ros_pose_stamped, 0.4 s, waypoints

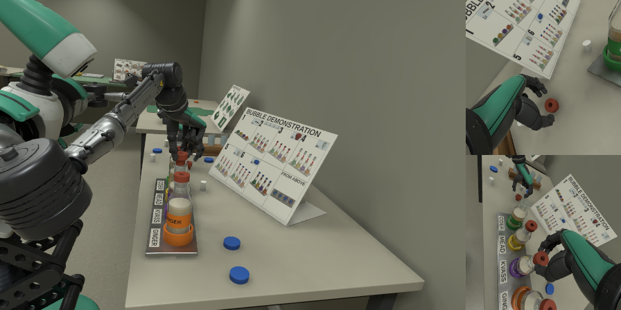R 455 -106 992, 0 0 -100, 64 77 0, 25, tips 16 27 124, 24 67 125, 6 68 125, -10 43 56, -22 42 51. L 523 282 856, 0 0 -100, -94 34 0, 49, tips 15 -15 124, 24 -78 125, 6 -79 125, -10 -40 66, -21 -39 59. Base. Camera 385 -835 1231, 26 92 -30, 96 -24 12
right_pose: {position: {x: 0.4551, y: -0.1063, z: 0.9917}, orientation: {x: -0.343, y: -0.939, z: -0.002, w: 0.000}}
right_gripper: {position: 0.0254}
right_thumb: {thumb_x: 0.0156, thumb_y: 0.0267, thumb_z: 0.1240}
right_index: {index_x: 0.0241, index_y: 0.0668, index_z: 0.1250}
right_middle: {middle_x: 0.0064, middle_y: 0.0675, middle_z: 0.1250}
right_ring: {ring_x: -0.0100, ring_y: 0.0433, ring_z: 0.0558}
right_little: {little_x: -0.0217, little_y: 0.0415, little_z: 0.0510}
left_pose: {position: {x: 0.5228, y: 0.2820, z: 0.8558}, orientation: {x: 0.574, y: -0.819, z: 0.000, w: 0.000}}
left_gripper: {position: 0.0489}
left_thumb: {thumb_x: 0.0154, thumb_y: -0.0147, thumb_z: 0.1242}
left_index: {index_x: 0.0240, index_y: -0.0784, index_z: 0.1249}
left_middle: {middle_x: 0.0060, middle_y: -0.0787, middle_z: 0.1250}
left_ring: {ring_x: -0.0101, ring_y: -0.0402, ring_z: 0.0662}
left_little: {little_x: -0.0211, little_y: -0.0390, little_z: 0.0594}
base: {forward: 0.0000, left: 0.0000, turn_left: 0.000}

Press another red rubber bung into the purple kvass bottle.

right_pose: {position: {x: 0.4575, y: -0.1066, z: 0.9786}, orientation: {x: -0.495, y: -0.869, z: -0.001, w: 0.001}}
right_gripper: {position: 0.0110}
right_thumb: {thumb_x: 0.0198, thumb_y: 0.0624, thumb_z: 0.1091}
right_index: {index_x: 0.0209, index_y: 0.0468, index_z: 0.1180}
right_middle: {middle_x: 0.0058, middle_y: 0.0508, middle_z: 0.1181}
right_ring: {ring_x: -0.0100, ring_y: 0.0430, ring_z: 0.0557}
right_little: {little_x: -0.0211, little_y: 0.0407, little_z: 0.0517}
left_pose: {position: {x: 0.5227, y: 0.2819, z: 0.8559}, orientation: {x: 0.574, y: -0.819, z: 0.000, w: 0.000}}
left_gripper: {position: 0.0487}
left_thumb: {thumb_x: 0.0154, thumb_y: -0.0148, thumb_z: 0.1243}
left_index: {index_x: 0.0241, index_y: -0.0785, index_z: 0.1249}
left_middle: {middle_x: 0.0058, middle_y: -0.0789, middle_z: 0.1249}
left_ring: {ring_x: -0.0102, ring_y: -0.0400, ring_z: 0.0657}
left_little: {little_x: -0.0208, little_y: -0.0390, little_z: 0.0596}
